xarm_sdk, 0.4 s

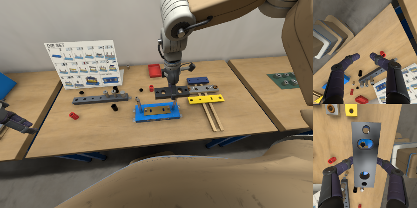R 387 -158 214, -2 -10 -99, -99 13 1, 49, tips 0 -33 146, 0 33 147. L 327 398 235, 0 0 -100, 71 71 0, 24, tips 0 20 146, 0 -20 147. Base. Head -13 56. Camera 89 -14 597, 54 -13 -83, -23 -97 0
right.set_servo_cartesian([387.3, -158.4, 213.9, 179.6, -5.7, -97.5])
right.set_gripper_position(329)
right.move_thumb(0.0, -32.6, 145.5)
right.move_index(0.0, 32.8, 146.6)
left.set_servo_cartesian([327.4, 398.1, 235.1, 179.8, 0.0, 135.0])
left.set_gripper_position(163)
left.move_thumb(0.0, 20.5, 145.9)
left.move_index(0.0, -20.3, 146.6)
base.move(0.0, 0.0, 0.0)
head.move(-13.1, 56.3)

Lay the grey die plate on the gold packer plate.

right.set_servo_cartesian([401.4, -92.5, 165.9, 179.8, -5.4, -97.5])
right.set_gripper_position(230)
right.move_thumb(0.0, 0.8, 132.0)
right.move_index(0.0, -15.6, 123.5)
left.set_servo_cartesian([327.5, 398.5, 234.7, 179.8, 0.0, 135.0])
left.set_gripper_position(165)
left.move_thumb(0.0, 21.0, 145.9)
left.move_index(0.0, -21.1, 146.7)
base.move(-0.1, 0.0, 0.0)
